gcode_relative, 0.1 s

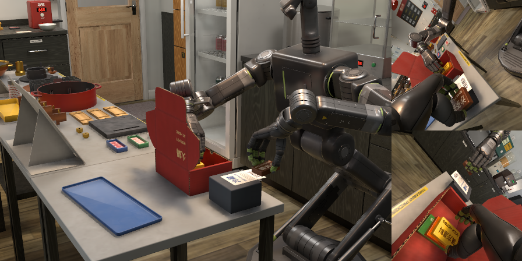R 560 6 844, 23 0 -97, 0 100 0, 66, tips 15 6 125, 21 87 126, 4 87 125, -12 88 121, -27 90 109. L 474 290 891, 22 0 -97, -1 100 0, 40, tips 15 -17 125, 21 -72 126, 4 -72 125, -12 -67 122, -28 -69 109. Base. Camera 1339 1355 1443, -48 -82 -31, -86 51 -1

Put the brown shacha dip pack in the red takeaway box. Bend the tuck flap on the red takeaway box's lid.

T1 G91 G1 X-2.7 Y-3.8 Z16.4 A0.9 B0.6 C-1.4 S66.1
T2 G91 G1 X2.2 Y-8.1 Z-0.4 A0.0 B0.0 C0.0 S24.9
